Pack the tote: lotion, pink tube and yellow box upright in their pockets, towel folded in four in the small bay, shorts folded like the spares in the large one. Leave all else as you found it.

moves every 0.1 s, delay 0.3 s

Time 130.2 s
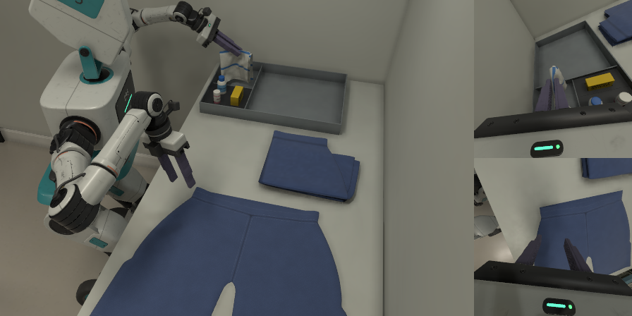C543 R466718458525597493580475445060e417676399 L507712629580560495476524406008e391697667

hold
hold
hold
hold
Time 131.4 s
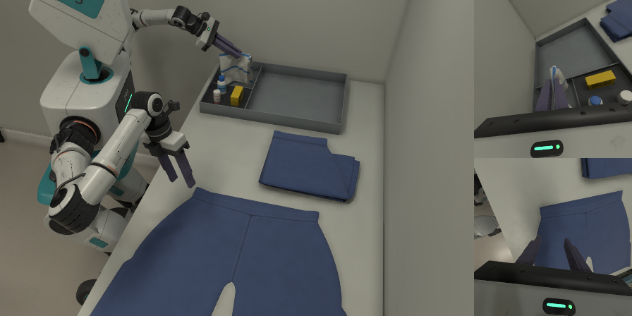C543 R466718458525597493580475445060e417676399 L506714628581559499477530407008e391697667

L501510507
L502509509
L502509509
L502510509499500500500
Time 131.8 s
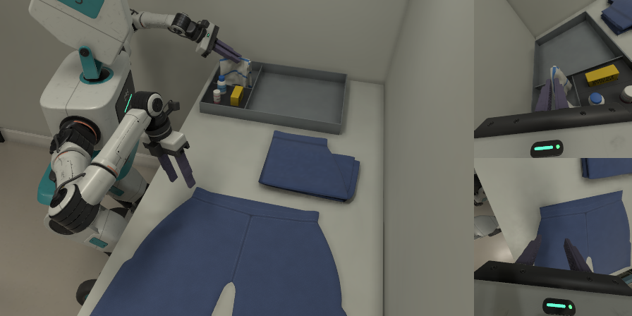C543 R466718458525597493580475445060e417676399 L506719628582558502477534409008e390697667

L502509509498500500500e495504498
L502509509498500500500e496505499
L502509508498500501500
L502509508498500501500
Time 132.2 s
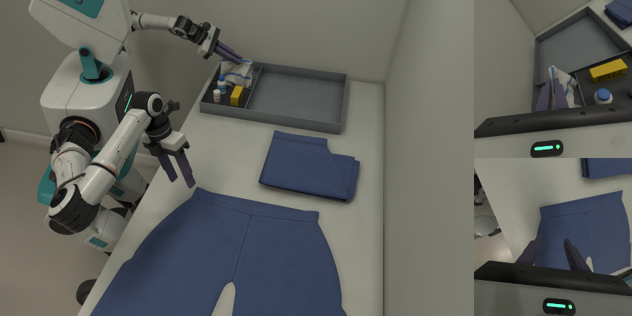C543 R466718458525597493580475445060e417676399 L507723632582558501477534409008e387697666

L502509508498500500500
L502510508498500500500
L502509509498500501500
L502509509497500501500
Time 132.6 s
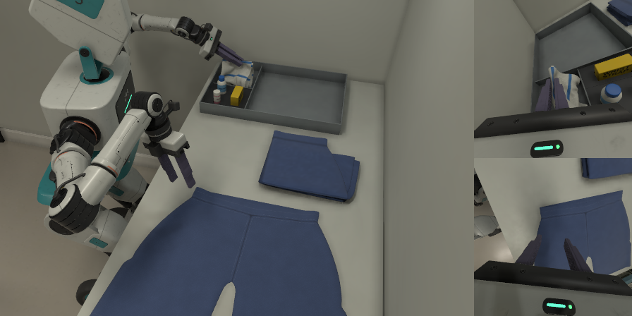C543 R466718458525597493580475445060e417676399 L508727635581558499477531408008e386699666

L502509509497500500500
L501510508497500501500
L501509508496500501500
L502509507495500501500
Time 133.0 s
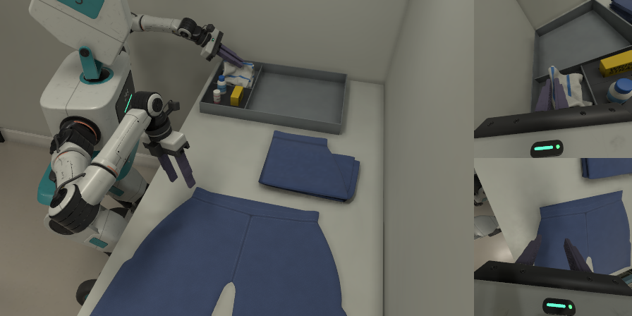C543 R466718458525597493580475445060e417676399 L509731639581559497477527407008e384699666

L502510507496500501500
L502510507496500501500
L502509508495500501500
L502509508495500501500
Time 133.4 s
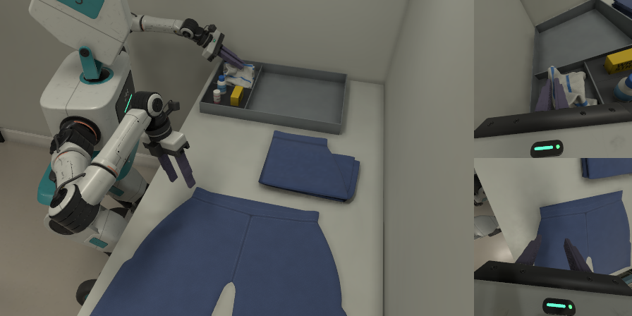C543 R466718458525597493580475445060e417676399 L510735643580560494477521405008e383699666

L502510507494500502500
L501510507494500502500
L501509507494500501500
L501507506494500501500
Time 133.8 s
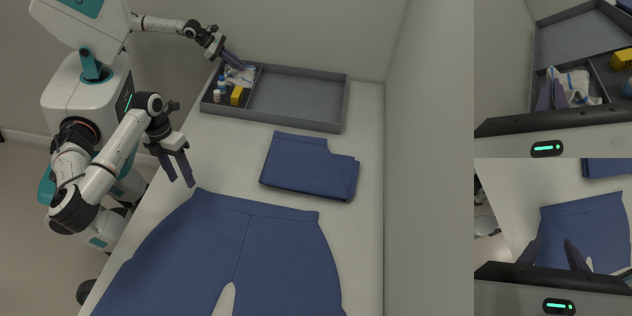C543 R466718458525597493580475445060e417676399 L511739646579560489476514404008e384699666

L501505504495500501500
L501503503496500501500
hold
hold
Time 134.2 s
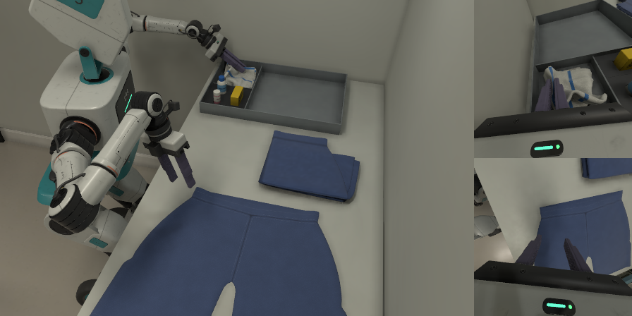C543 R466718458525597493580475445060e417676399 L511743649577561483476504403008e384699666

hold
hold
hold
L500501501499500501500
L501501502
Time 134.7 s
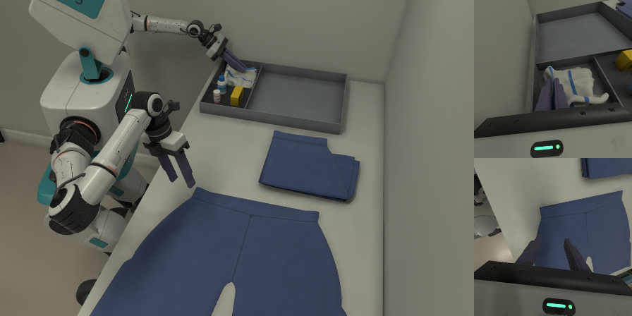C543 R466718458525597493580475445060e417676399 L512744649577561481476501403008e385699666

L501501503
L500501503
L500501502
L501501502
hold
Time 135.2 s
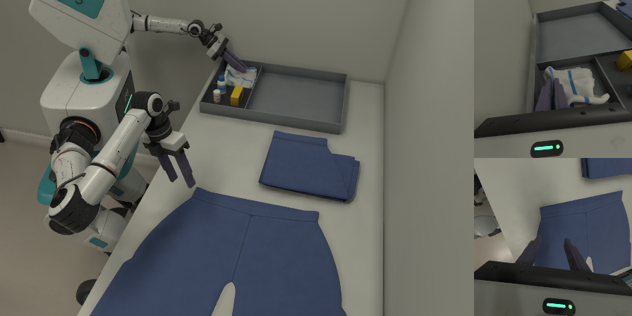C543 R466718458525597493580475445060e417676399 L512744650576562481476499403008e386699666

hold
hold
L500500500
L500500501501500500509
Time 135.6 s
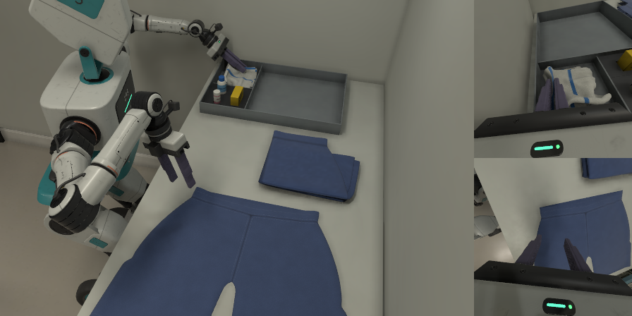C543 R466718458525597493580475445060e417676399 L512745651576562481476500403008e386699666

L500500502
L500500501500500500514
L500500501
L500500501
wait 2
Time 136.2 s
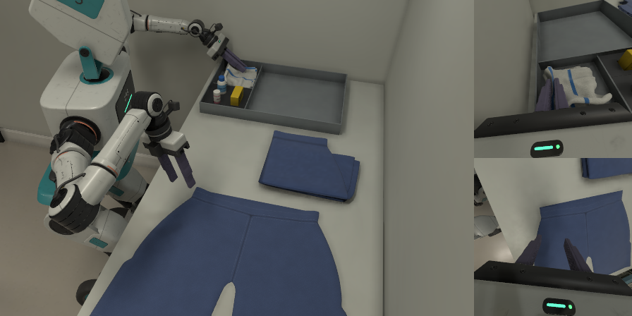C543 R466718458525597493580475445060e417676399 L512745652576562481476500403016e386698666

hold
hold
hold
hold
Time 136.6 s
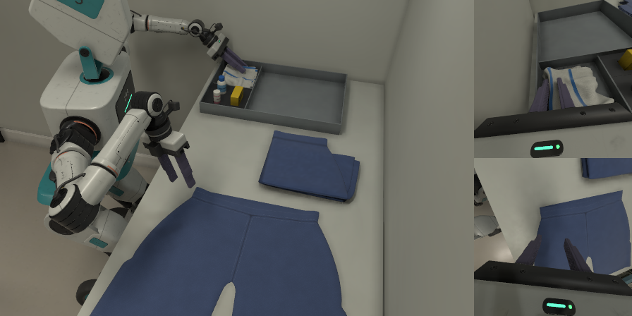C543 R466718458525597493580475445060e417676399 L512745652576562481476500403022e386698666

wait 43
L500498500
L499495501500500499500
L499490501
L498487501
L498486500
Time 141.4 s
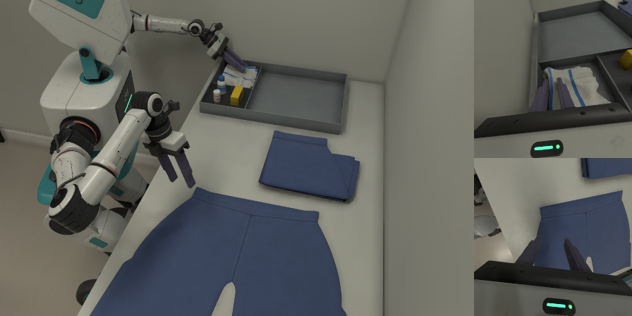C543 R466718458525597493580475445060e417676399 L512744652576562481476500403022e386698666

L497485499501500500500
L497485497502500500500
L497486496502500500500
L496486496502500499500e497503499
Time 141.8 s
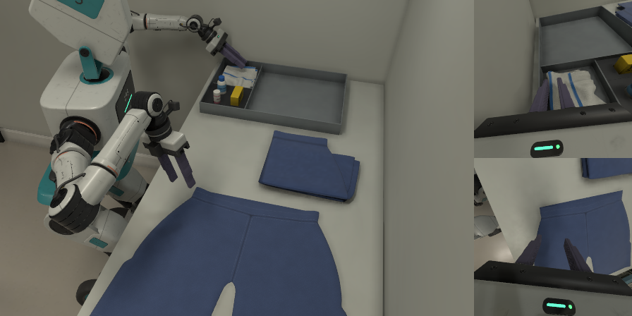C543 R466718458525597493580475445060e417676399 L511739652577561481476501403022e384699666

L496486496502500499500e496504499
L496486495502500499500
L496487495503500500500
L496488495503500500500
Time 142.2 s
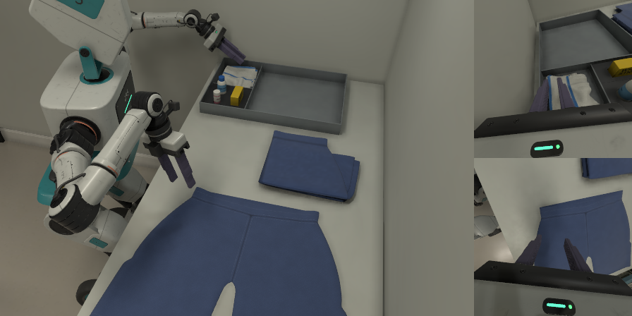C543 R466718458525597493580475445060e417676399 L510732650577561483476504403022e383699666

L497489496
L498491497501500499500
L499495498
hold
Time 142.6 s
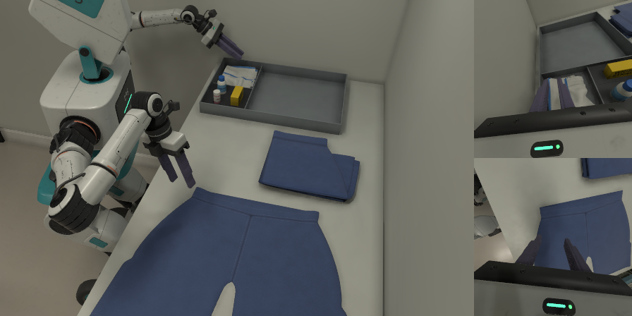C543 R466718458525597493580475445060e417676399 L508726648578561486476508403022e382699666

L500499500
hold
hold
L501504499500500501500
L501508499499500502500
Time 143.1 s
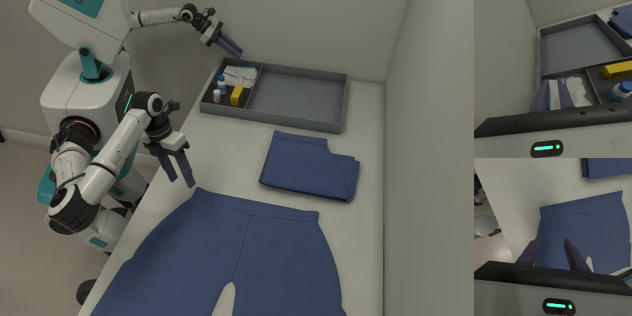C543 R466718458525597493580475445060e417676399 L507724648578561486476509403022e382699666

L502514498497500501500
L503517497496500501500
L503520497496500501500
L503521497496500501500
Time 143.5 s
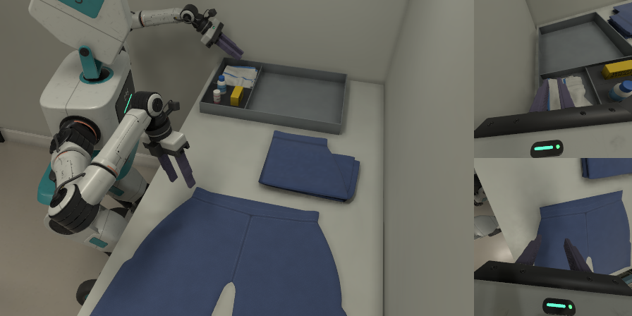C543 R466718458525597493580475445060e417676399 L508727647577562485476507403022e382699666

L502521498
L502520499499500500500
L501519499
L500517500
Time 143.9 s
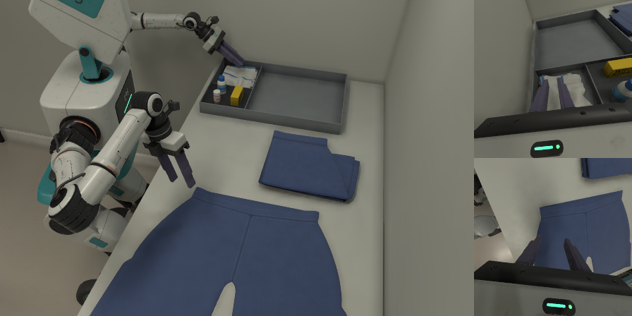C543 R466718458525597493580475445060e417676399 L509735646576562482476501403022e383699666

L499513500
L500508501e500505499
Le501505500
L500500500
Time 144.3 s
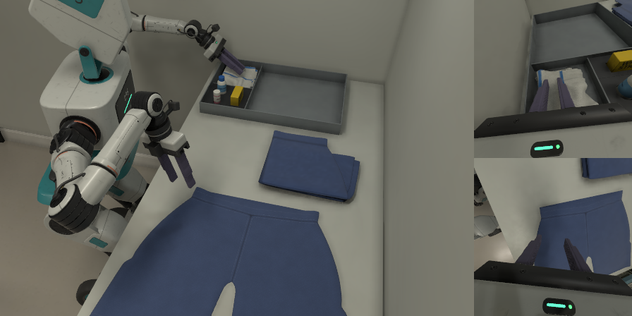C543 R466718458525597493580475445060e417676399 L509743646576562481476501403022e383698666

hold
hold
hold
hold
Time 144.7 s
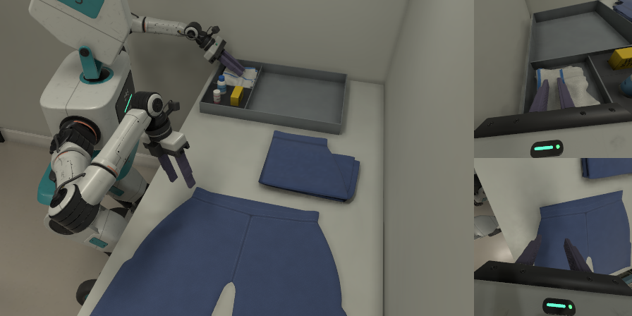C543 R466718458525597493580475445060e417676399 L509745646576562482476501403022e383699666

L500501500
L500503500
L500503500
L500503500
L500503500
L500503500
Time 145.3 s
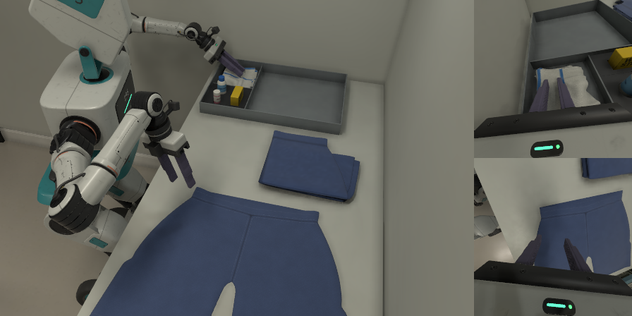C543 R466718458525597493580475445060e417676399 L509746646576562482476501403022e383699666

L500502498
L499503496
L499504495
L498504494
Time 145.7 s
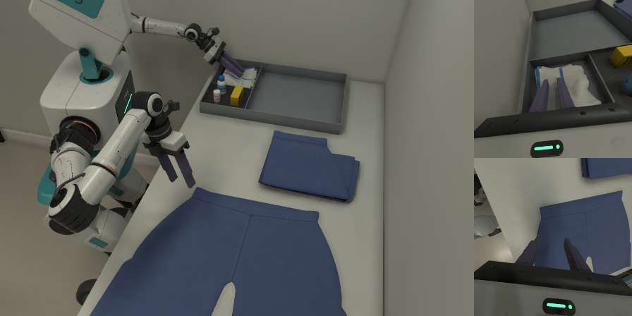C543 R466718458525597493580475445060e417676399 L509747646577562482476501403022e383699666

L498505493
L498505494
L498504494
L498504494
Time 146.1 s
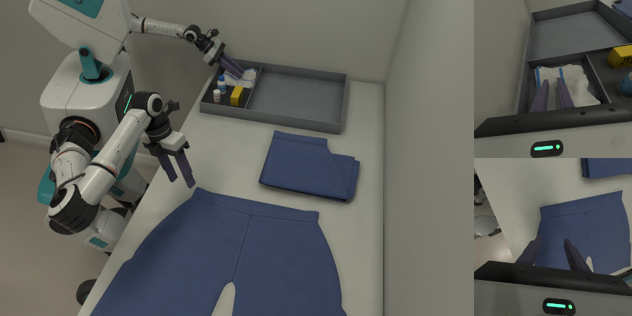C543 R466718458525597493580475445060e417676399 L509747644577561482476501403022e383699666

hold
hold
hold
hold
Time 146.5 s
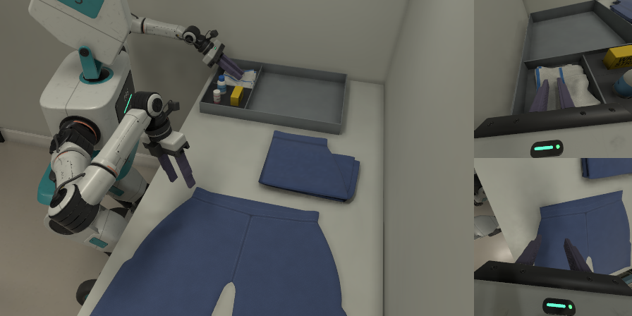C543 R466718458525597493580475445060e417676399 L509747641577561482476501403022e383699666

hold
L499501499499501502500
L499496499499501503503
L500489500
L501482502500501500510
L502482507
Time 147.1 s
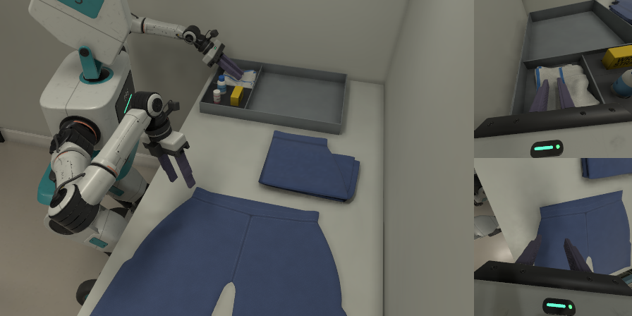C543 R466718458525597493580475445060e417676399 L508747641576562481476500403022e383699666

L504486512500500500511
L506496514
L506505514
L503513510
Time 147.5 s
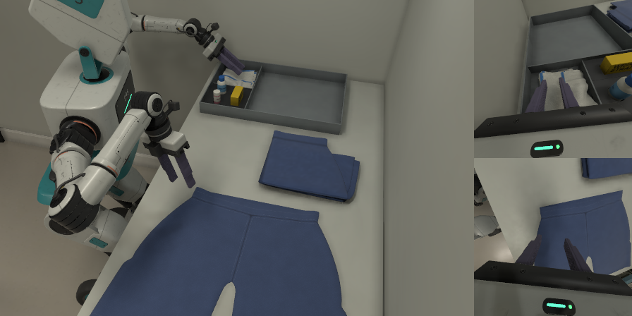C543 R466718458525597493580475445060e417676399 L509740643575563480475500403041e383699666

L501515504
L500513501
L500508500
L499504500
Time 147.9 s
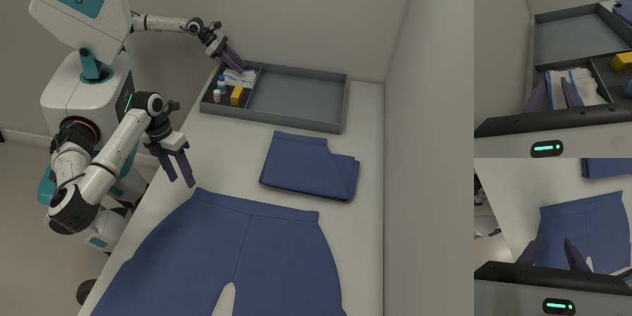C543 R466718458525597493580475445060e417676399 L511743648575563480475499403041e385699666

hold
hold
hold
L500501500
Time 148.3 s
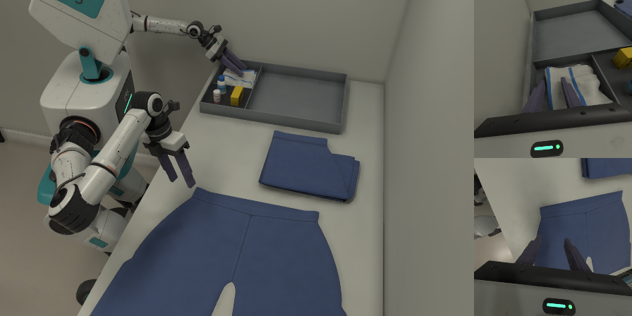C543 R466718458525597493580475445060e417676399 L511746648575563480475500403041e385699666

L500502500
L500504500
L501504500
L501503500
L500504500
hold
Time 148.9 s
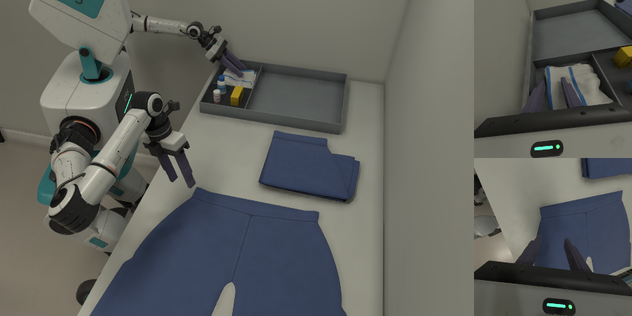C543 R466718458525597493580475445060e417676399 L511747648575563480475500403041e385699666

L499505500
L500505500500500501495
hold
hold
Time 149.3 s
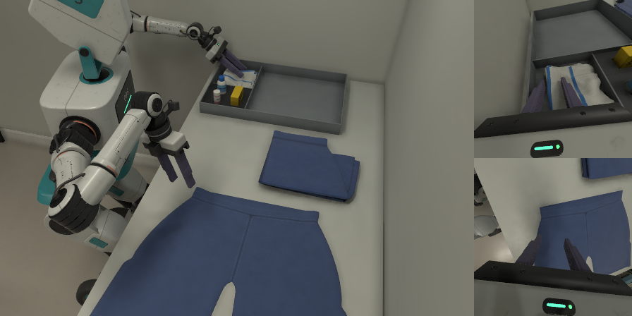C543 R466718458525597493580475445060e417676399 L511747648576562480475500403041e385698666

hold
hold
L499505501
L499505501501500501493
hold
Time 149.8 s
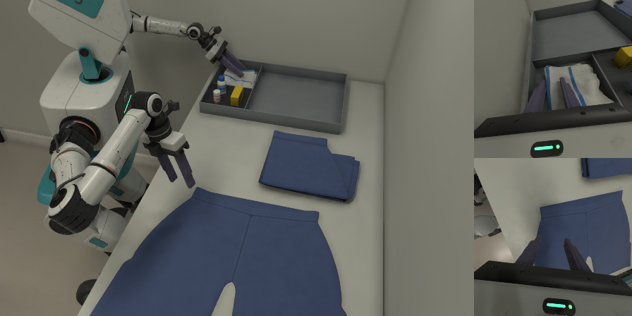C543 R466718458525597493580475445060e417676399 L511747648576562480475499403037e385698666

hold
hold
L500506501500500501495
hold
hold
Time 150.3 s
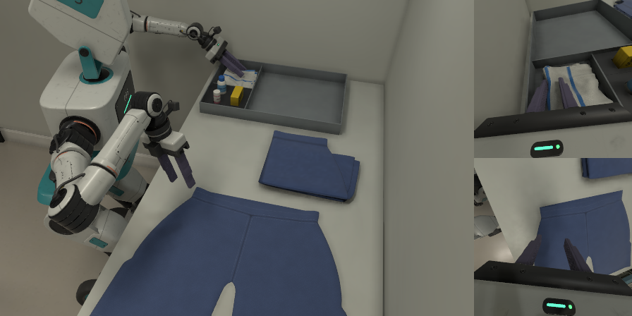C543 R466718458525597493580475445060e417676399 L511747648576562480475499403030e385698666

hold
L499505502501500501494
hold
hold
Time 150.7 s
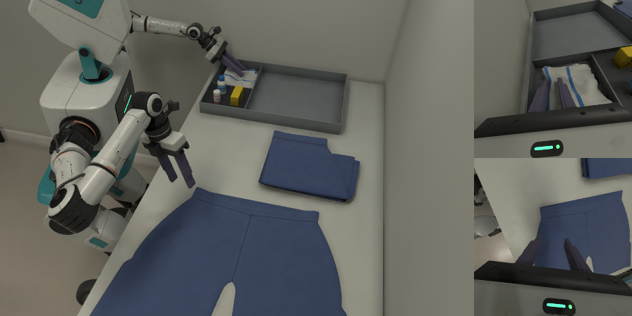C543 R466718458525597493580475445060e417676399 L511747648576561479475499403025e385698666

hold
L499506501501499502495
hold
hold
hold
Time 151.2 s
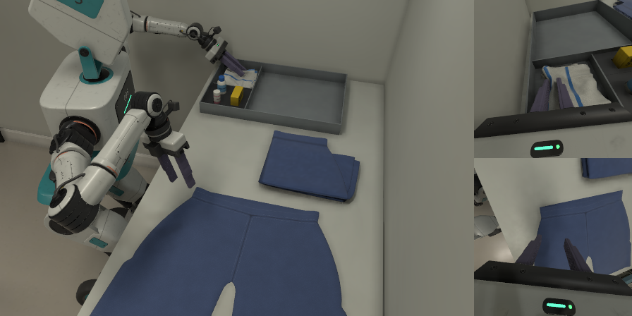C543 R466718458525597493580475445060e417676399 L511747648576561480475499403015e385699666

L499506501500500501494
hold
hold
hold
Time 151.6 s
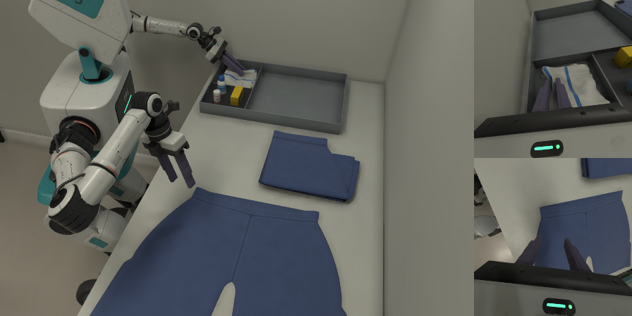C543 R466718458525597493580475445060e417676399 L511747648576562480475499403010e385698666

L499505501500500502497
hold
hold
hold
hold
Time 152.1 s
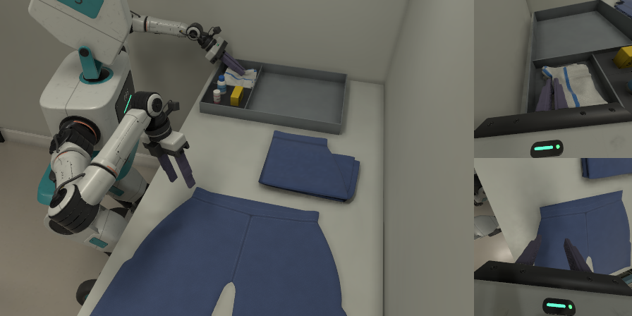C543 R466718458525597493580475445060e417676399 L511747648576561480475499403006e385698666

hold
L499506500
hold
L499505500
hold
hold
L499506500
hold
hold
hold
L499505500
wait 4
L499506500
hold
hold
hold
L499505500
hold
hold
hold
L499506500
hold
hold
